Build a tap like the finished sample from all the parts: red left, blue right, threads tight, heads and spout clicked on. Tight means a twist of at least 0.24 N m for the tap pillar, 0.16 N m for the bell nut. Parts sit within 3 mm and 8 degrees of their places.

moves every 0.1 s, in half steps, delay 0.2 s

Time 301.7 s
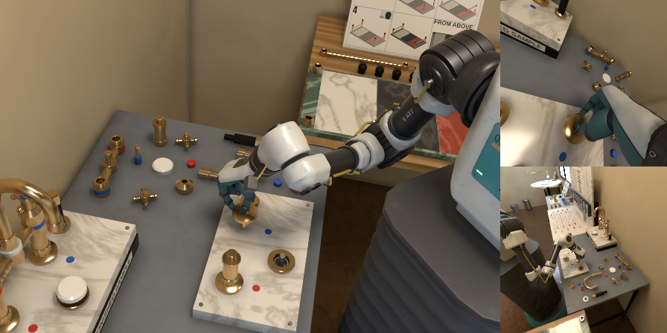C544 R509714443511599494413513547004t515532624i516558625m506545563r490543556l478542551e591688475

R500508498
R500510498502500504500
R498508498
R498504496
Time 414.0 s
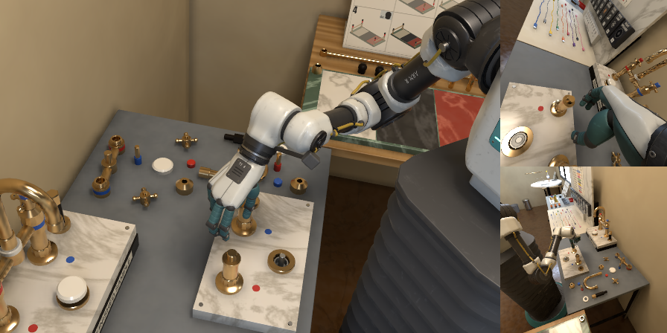C544 R508697416500600501437501422053t515513624i524580626m506581625r490540566l478539560e584667482

R498496472498460500500
R498496472500460498500
R498496470500462498500
R498498470500460500500
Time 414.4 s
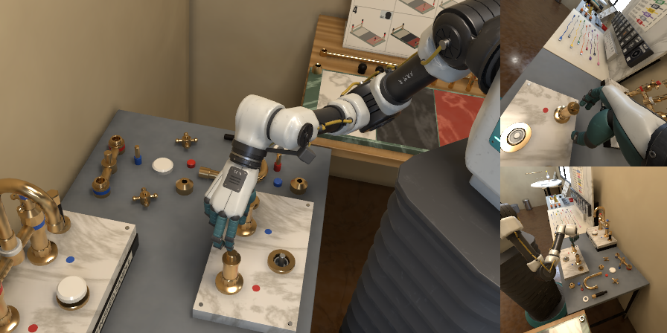C544 R507697411500600500461500408053t515513624i524580626m506581625r490540566l478539560e578668480

R498500472500460500500
R498504476500460500500
R498526480500462500500
R498550486500462500500
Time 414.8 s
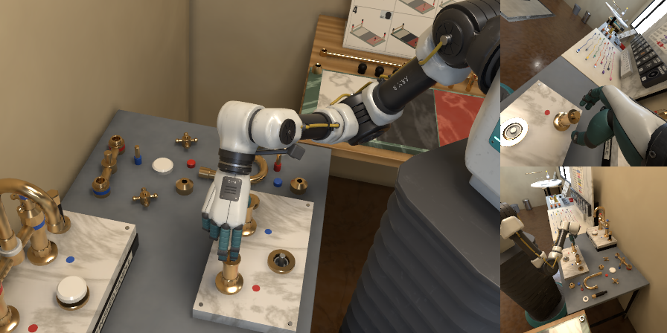C544 R507697407500600501484501401053t515513624i524580626m506581625r490540566l478539560e572671472

R500568492500466500500
R502570498500472500500
R506556500500480500500
R504534498500486500500
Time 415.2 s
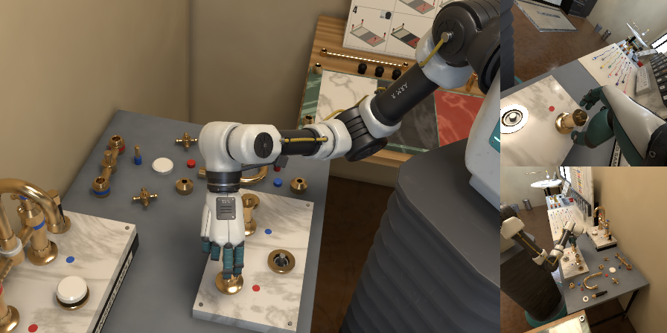C544 R506708404500600500512500401053t515513624i524580626m506581625r490540566l478539560e570673462

R502512498
hold
hold
hold
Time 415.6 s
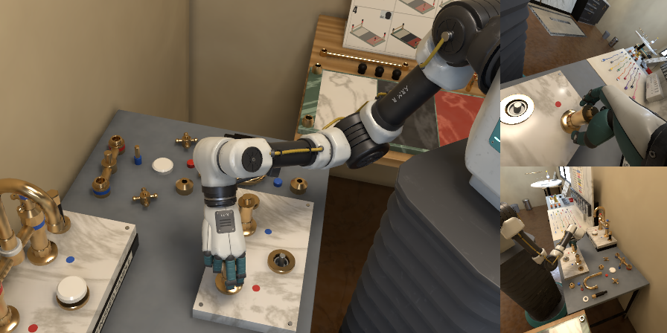C544 R507714404500600500520500402053t515513624i524580626m506581625r490540566l478539560e570675458

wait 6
R502496500
hold
hold
hold
Rt500505500i500495500m500496501
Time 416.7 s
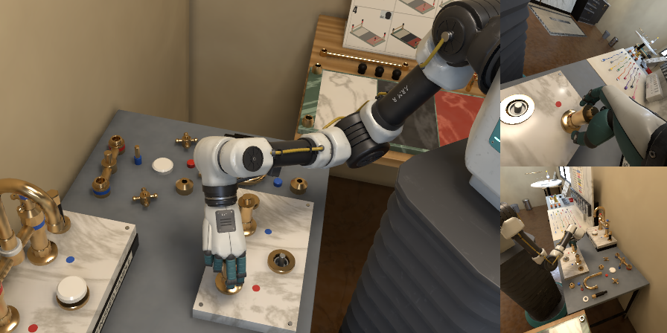C544 R507714404500600500520500402053t515513624i524580626m506581625r490540566l478539560e570675459

hold
Rt500505500i500495500m500495500
Rt500504500i500494500m500494500
Rt500504500i500494500m500494500
Rt500504500i500494500m500495500
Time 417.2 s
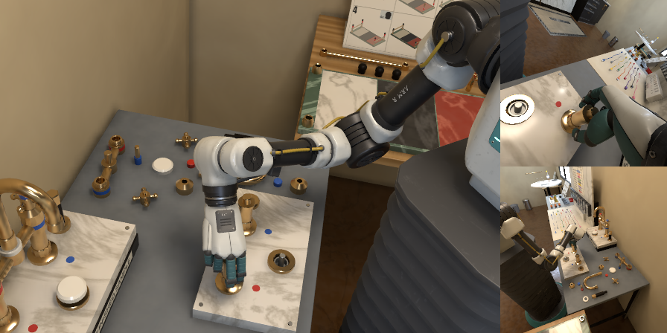C544 R507714404500600500520500402043t515518624i524575626m506576625r490540566l478539560e570675459

Rt500504500i500494500m500494500
Rt500504500i500494500m501494500
Rt500505500i500494500m501495500
Rt500505500i500499500m500494500
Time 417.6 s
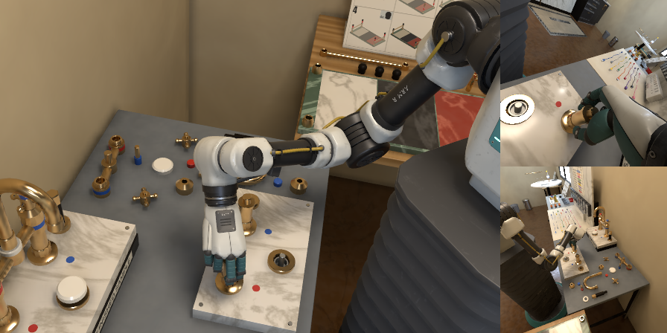C544 R507714404500600500520500402031t515522625i524568626m506569626r490540566l478539560e570675459

Rt500505500m500499500
Rt500501500i500497499m500498499
Rt501512497i499490498m500493497r500500499l501500499
Rt502524492i498483495m499486494r500500497l501500497
Rt503533486i497480493m499482492
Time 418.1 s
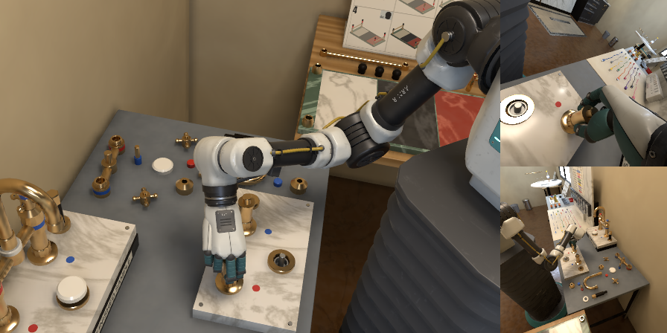C544 R507714404500600500520500402024t515527625i524566626m507566626r490540565l479539560e570675459

Rr500500497
Rt503533487i496480493m499482493r500500497l501500497
Rt503532487m499482492
Rr500500497
Rr500500497l500500498
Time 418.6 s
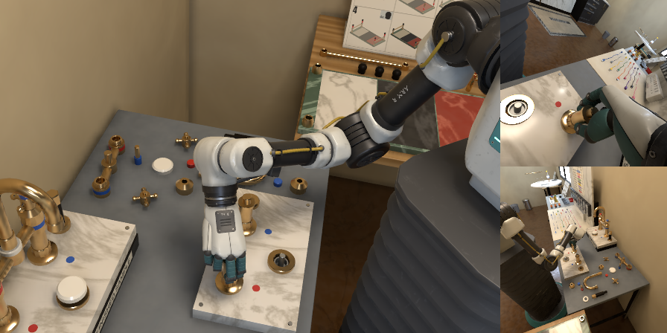C544 R507714404500600500520500402021t515528624i525564626m506565625r490540562l479539556e570675459

hold
R500498500500502500500
R500498498500514500500r499501498l500501498
R500498498500524500500
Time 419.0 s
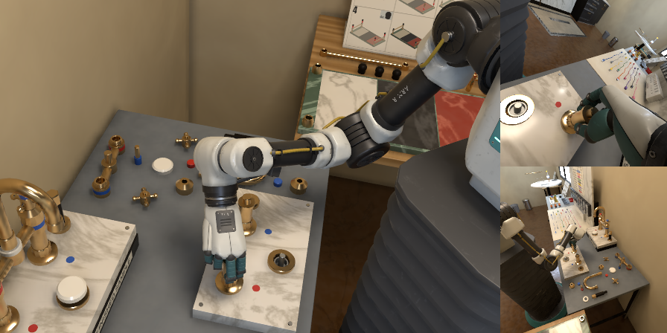C544 R507714404500600500520500402021t515528624i524564626m506564626r491540559l479539554e570675459

R500498498502520502500
hold
Rt507533487r500502499l500501499
hold
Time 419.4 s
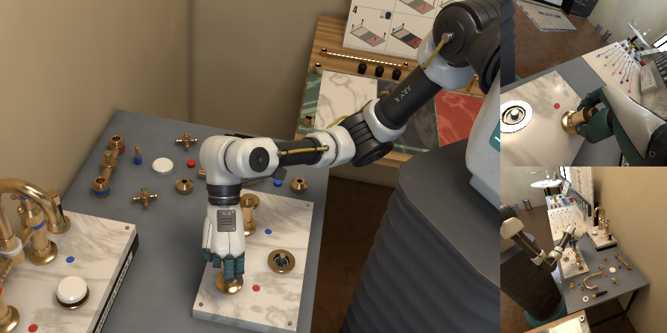C544 R507714404500600500509500400021t513528624i524563626m507565626r490541557l479540552e573675460

hold
R500496498500514500500
R500496498500526500500
R500496498500522500500t508533486l500501500
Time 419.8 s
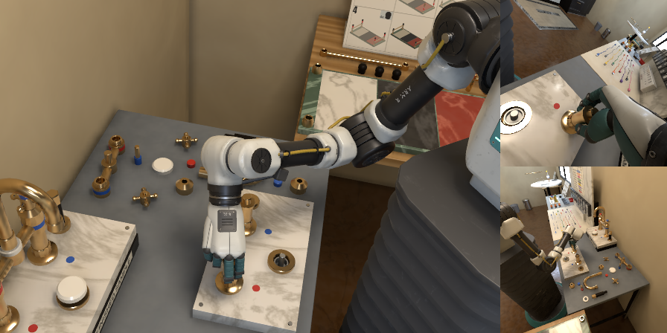C544 R507714404500600501508501400021t513528624i525563626m507565626r490543556l478541551e573675460

hold
R498496498t511533486
hold
Rt512533486
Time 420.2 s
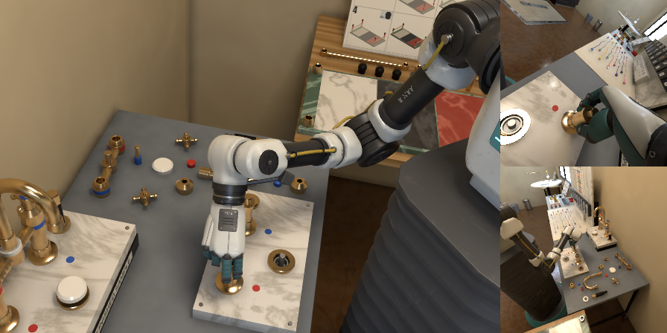C544 R507714404501600500497500400021t511528624i525562626m507565626r490543556l478542551e576676461

hold
Rt513533486
R498496498500510502500
R500496498500522502500
R500496498500526500500
Rt514533486
hold
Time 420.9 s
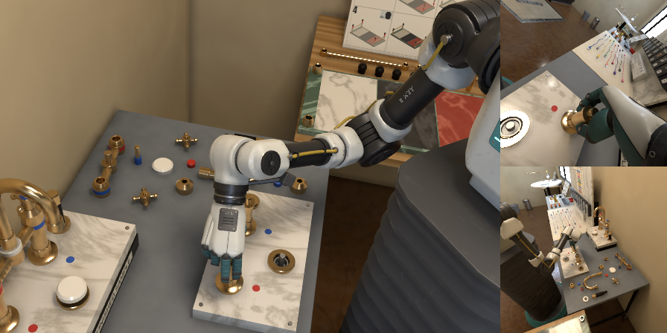C544 R507714404500600500494500400020t511528624i525563626m507565626r490543556l478542551e577676462

Rt517534485m499481491
hold
Rt518534485i495481492
hold
Rt514526491i496485495m498485494
Rt505509498i499495498m499495498
Rt500499500i500501500m500501500
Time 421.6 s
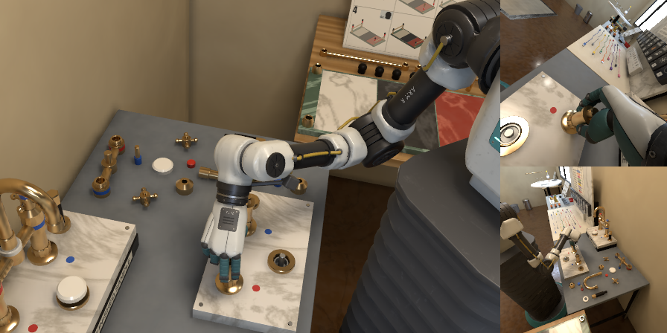C544 R507714404501600500485500401021t510528624i525562626m507565626r490543556l478542551e578676462

Rt500497500i500503500m501503500
Rt500495500i500505500m501505500
Rt503485500i500517499m500516499r500500503l500498504
Rt504486500i498518499m499513500r500499504l500499503
Rt504491500i498512499r500498507l501498506
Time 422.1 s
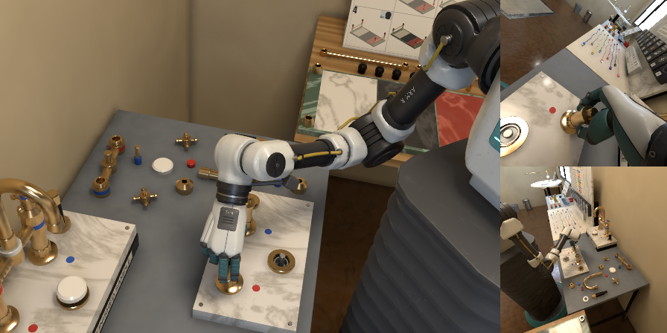C544 R507714404500600500484500401027t510525624i526566626m508568626r490543556l478542551e578676462

Ri498503500m499502500r500499504l500500503
Ri499498500r500501504l500500503
Rt501501500r500500502l500500502
Rr500500502
